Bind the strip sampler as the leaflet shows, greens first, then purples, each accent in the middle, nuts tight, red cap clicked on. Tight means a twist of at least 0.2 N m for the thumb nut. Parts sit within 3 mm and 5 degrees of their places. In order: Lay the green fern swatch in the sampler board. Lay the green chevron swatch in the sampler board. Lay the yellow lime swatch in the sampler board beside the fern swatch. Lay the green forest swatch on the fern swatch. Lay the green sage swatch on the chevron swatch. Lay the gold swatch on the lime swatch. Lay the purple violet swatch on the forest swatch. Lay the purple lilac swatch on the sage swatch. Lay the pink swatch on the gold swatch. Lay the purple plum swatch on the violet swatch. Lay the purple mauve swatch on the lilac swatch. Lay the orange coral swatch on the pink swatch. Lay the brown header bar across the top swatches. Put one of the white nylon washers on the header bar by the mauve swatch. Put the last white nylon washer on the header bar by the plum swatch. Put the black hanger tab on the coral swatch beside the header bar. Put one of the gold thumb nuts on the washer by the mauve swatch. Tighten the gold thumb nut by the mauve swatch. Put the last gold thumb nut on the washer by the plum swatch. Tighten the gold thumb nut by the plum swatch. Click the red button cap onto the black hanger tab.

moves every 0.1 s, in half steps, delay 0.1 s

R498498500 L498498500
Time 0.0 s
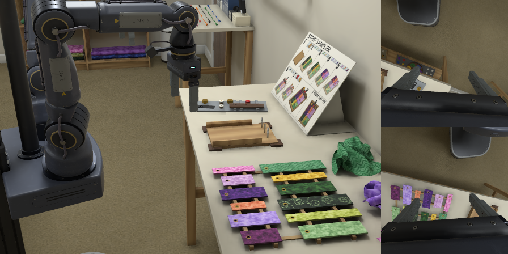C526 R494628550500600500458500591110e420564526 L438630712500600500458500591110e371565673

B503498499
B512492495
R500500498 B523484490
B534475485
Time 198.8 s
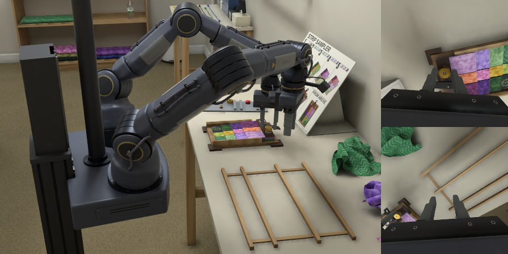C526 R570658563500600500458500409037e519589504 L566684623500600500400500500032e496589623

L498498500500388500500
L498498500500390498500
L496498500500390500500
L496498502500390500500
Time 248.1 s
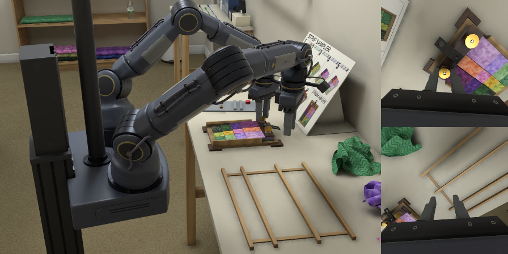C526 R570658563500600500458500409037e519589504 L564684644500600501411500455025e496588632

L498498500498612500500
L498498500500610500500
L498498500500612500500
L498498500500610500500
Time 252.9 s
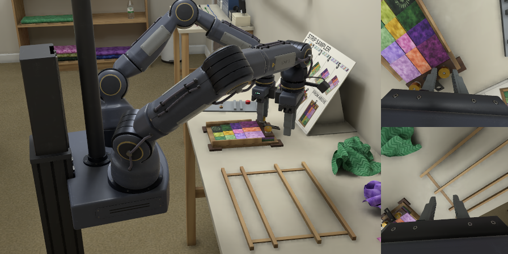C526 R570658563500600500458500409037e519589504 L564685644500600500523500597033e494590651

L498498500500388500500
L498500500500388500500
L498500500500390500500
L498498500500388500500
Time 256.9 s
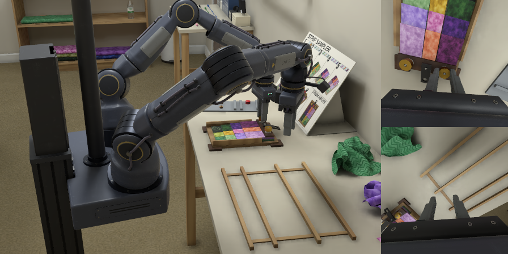C526 R570658563500600500458500409037e519589504 L564685644500600500495500600023e494589649

L498500500500616500500
L498500500500616500500
L498500500500616500500
L498500500500618500500
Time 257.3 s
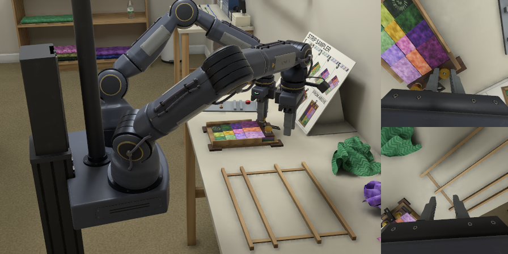C526 R570658563500600500458500409037e519589504 L564685644500600500570500572023e494591655

L498500500500616500500
L498500500500614500500
L498500500500616500500
L498500500500618500500
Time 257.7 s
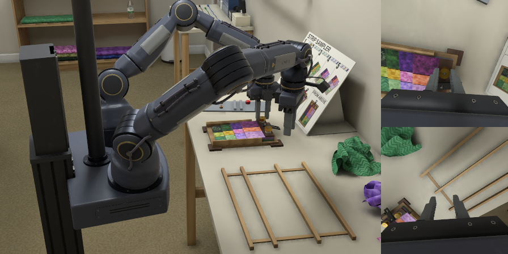C526 R570658563500600500458500409037e519589504 L564685644500600500600500498023e494594660

L498500500500618500500
L498500500500620500500
L498500500500594500500
L498500500500552500500
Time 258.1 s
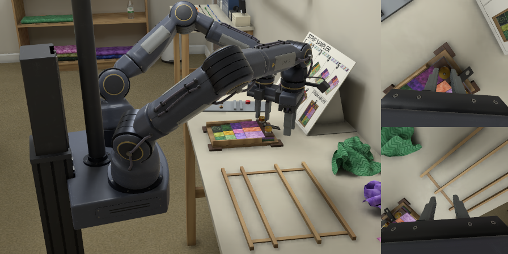C526 R570658563500600500458500409037e519589504 L564685644500600500568500426025e494597665

hold
hold
hold
L496498500500534500500
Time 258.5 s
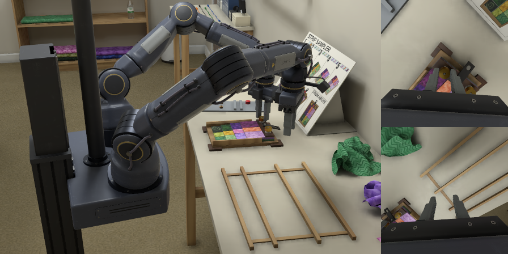C526 R570658563500600500458500409037e519589504 L564685644500600500566501425025e494597665

L496498500500564500500
L498498500498552500500
hold
L498498500500506500500
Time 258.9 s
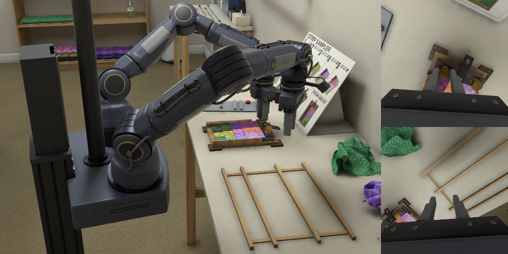C526 R570658563500600500458500409037e519589504 L564685644500600500540500408024e494599667

hold
L498498500500502498515
L498498500500502498510
hold
hold
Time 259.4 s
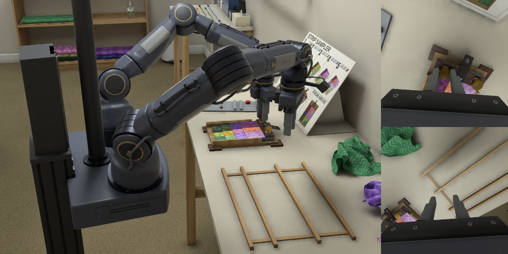C526 R570658563500600500458500409037e519589504 L564685644500600500540500408031e493598667

hold
hold
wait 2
L496484500
L496468504500496500500
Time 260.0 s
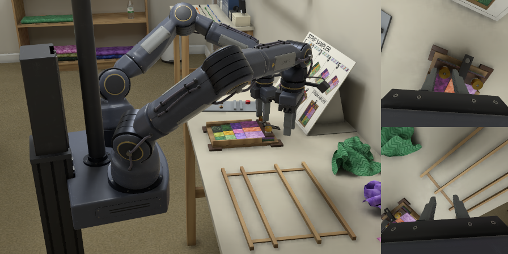C526 R570658563500600500458500409037e519589504 L564684644500600500539500408034e493598667

L496454520500480500500
L494452541500460500495
L493470567500432500500
L491490589500410500500e482498522
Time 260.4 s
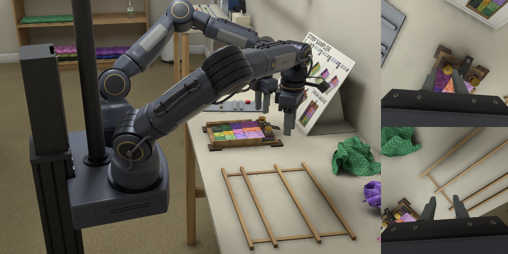C526 R570658563500600500458500409037e519589504 L563676650500600500556500417034e489594668

L490506599500398500500
L490508601500396500500
L490508599500398500500
L488508604500394500500
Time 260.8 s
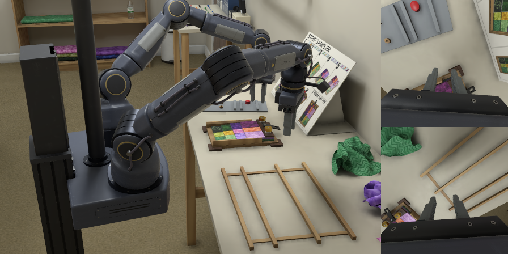C526 R570658563500600500458500409037e519590504 L562677673500600500599500484029e486595673

L488508600500398500500
L488508600500400500500
L491506589500408500500
L490508581500416500500
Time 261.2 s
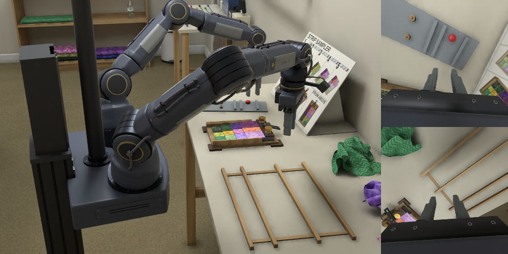C526 R570658563500600500458500409037e519590504 L560679693500600500586500552029e486597676

L492518563500432500500
L494530545500452500500
L496532524502474500500
L497524510502490500500
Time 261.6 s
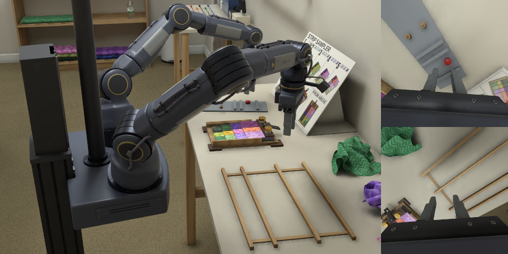C526 R570658563500600500458500409037e519590504 L559683703500600499562500579029e488602678

L498514502
hold
hold
hold
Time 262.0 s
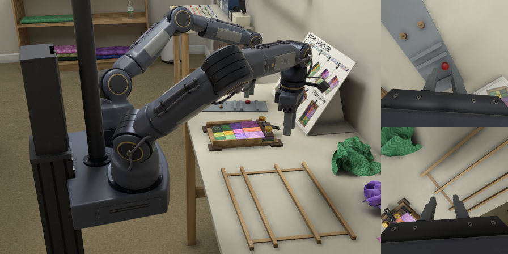C526 R570658563500600500458500409037e519590504 L559686703500600500560500580029e488603679

L498498498
L498500498
L498510500
L500520502
L500528502
L500526500
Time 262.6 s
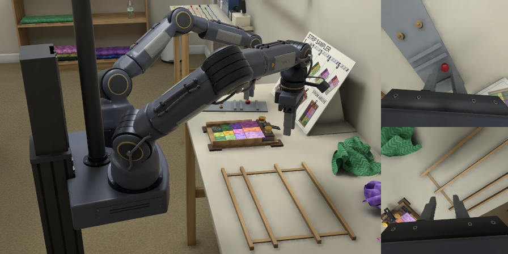C526 R570658563500600500458500409037e519590504 L559690704500600500560500580029e489605679

L498522498
L498516498500500500483
L498510498
hold
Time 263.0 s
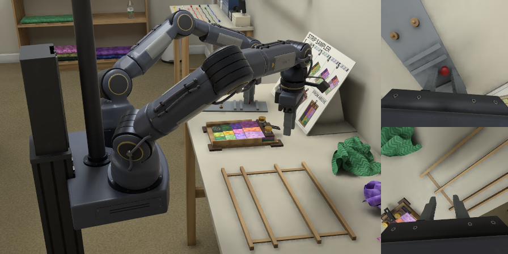C526 R570658563500600500458500409037e519590504 L559694704500600500560500580025e490606680

hold
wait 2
L498496500500500500492
L498482500
L500464498
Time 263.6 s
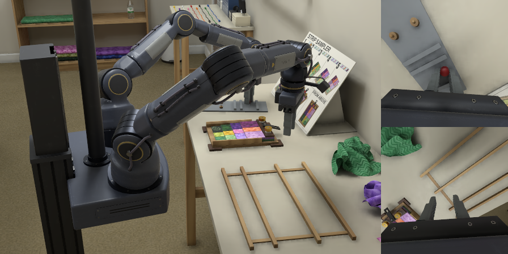C526 R570658563500600500458500409037e519590504 L559693704500600500560500580019e490606679

L500444496
L499434490
L502436460
L506448421
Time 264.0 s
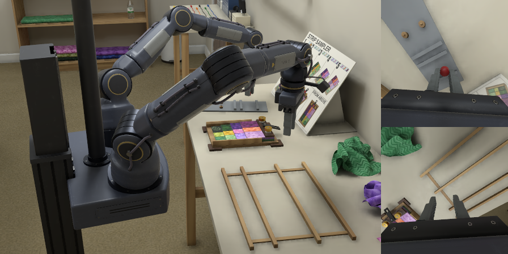C526 R570658563500600500458500409037e519590504 L560680698500600500560500580019e488600677

L509472387
L509490370
L511502366
L511504364
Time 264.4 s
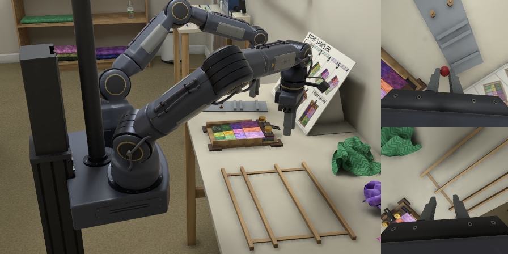C526 R570658563500600500458500409037e519590504 L562678673500600501560500580019e488593667

L511504366
L511502366
L510502376
L507502391
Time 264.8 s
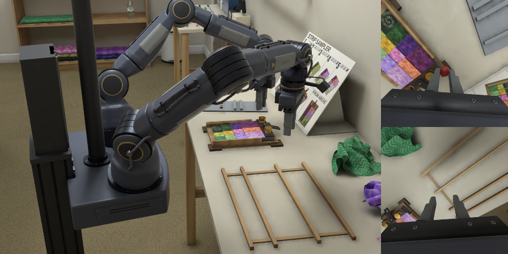C526 R570658563500600500458500409037e519590504 L564679649500600501560500580019e492590657

L507502409
L505504431
L502512458
L500516478
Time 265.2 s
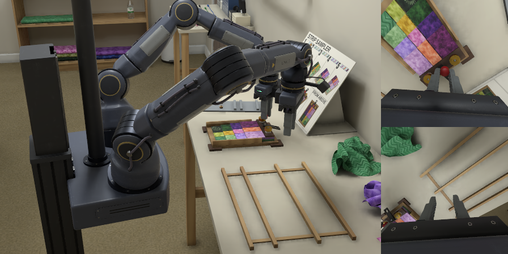C526 R570658563500600500458500409037e519590504 L566680634500600500560500580019e495591649

L497514494
hold
hold
hold
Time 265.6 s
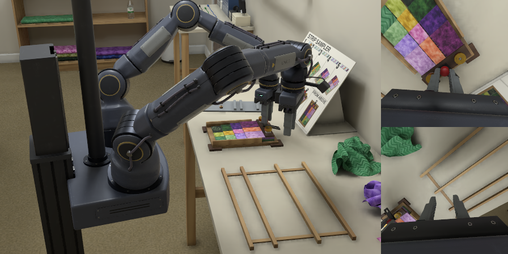C526 R570658563500600500458500409037e519590504 L566682633500600500560500580019e496591649

L498502502
L498504502
L498510502
L498512500
L498512500
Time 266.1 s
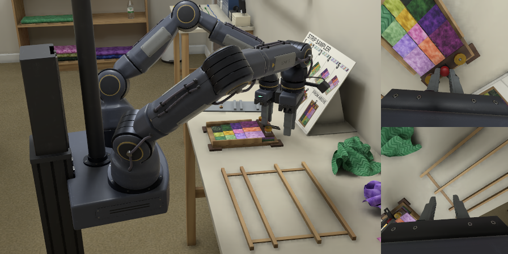C526 R570658563500600500458500409037e519590504 L566684633500600500560500580019e496592649

L498508500
L498508500
L498508500
L498510500
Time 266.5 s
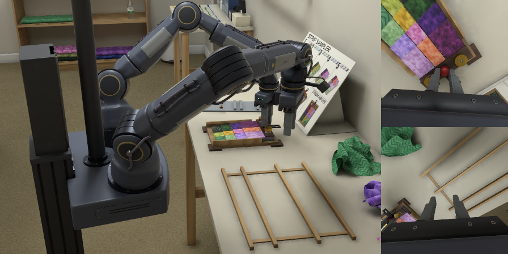C526 R570658563500600500458500409037e519590504 L566685633500600500560500580019e497593649

L498514500
hold
hold
L498506500
L498502500
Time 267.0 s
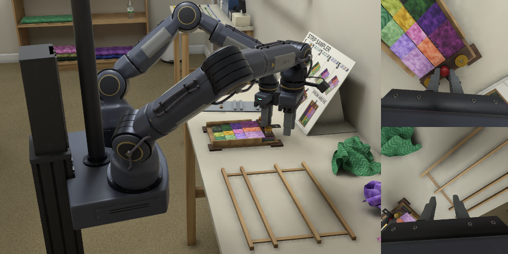C526 R570658563500600500458500409037e519590504 L566686633500600500560500580019e497593649

L498498500
L498494500
hold
hold
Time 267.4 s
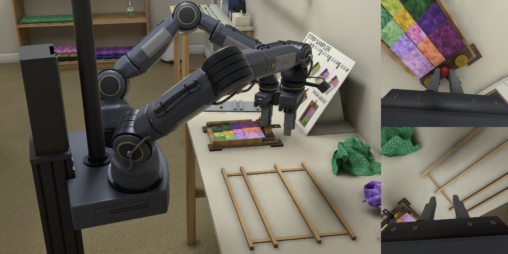C526 R570658563500600500458500409037e519590504 L566686633500600500560500580019e497593649

hold
L498498500500500500514
L498498500500500500510
hold
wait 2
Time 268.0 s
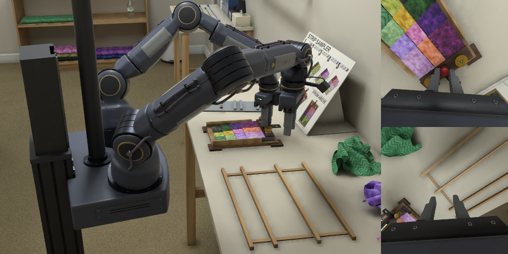C526 R570658563500600500458500409037e519589504 L566685633500600500560500580029e497592649

hold
L498498502
L498484502
L496466500e493492509
L496444498e485484508
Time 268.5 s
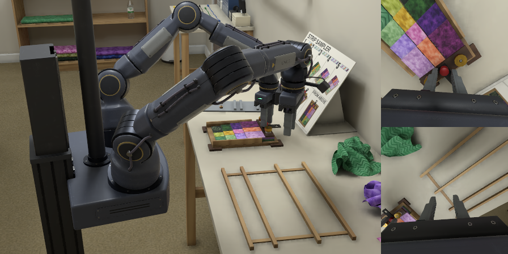C526 R570658563500600500458500409037e519589504 L566684633500600500560500580029e496591650

L492430501
L480420498
L463416496
L449422493
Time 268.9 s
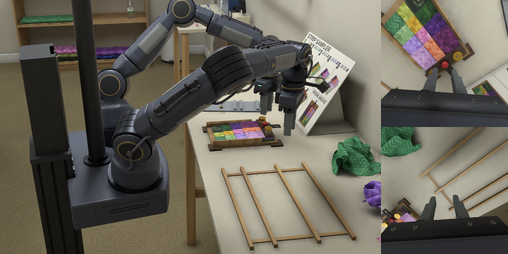C526 R570658563500600500458500409037e519589504 L562667633500600500560500580029e489584650

L441428494
L443436494
L451446495
L463460496
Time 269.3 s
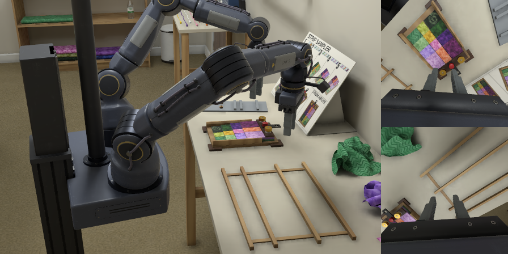C526 R570658563500600500458500409037e519589504 L552654631500600500560500580029e478576652

L474474499
L486486499
hold
hold
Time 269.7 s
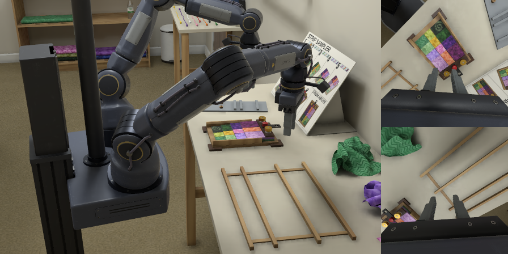C526 R570658563500600500458500409037e519589504 L548650631500600500560500580029e475574652

hold
hold
hold
hold
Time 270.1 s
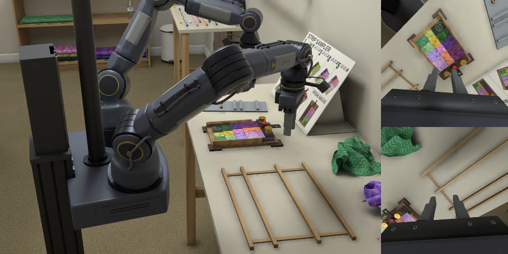C526 R570658563500600500458500409037e519589504 L548650631500600500560500580029e475574652

hold
hold
hold
hold
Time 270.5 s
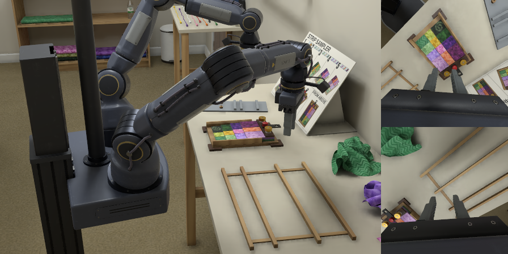C526 R570658563500600500458500409037e519589504 L548650631500600500560500580029e475574652

done
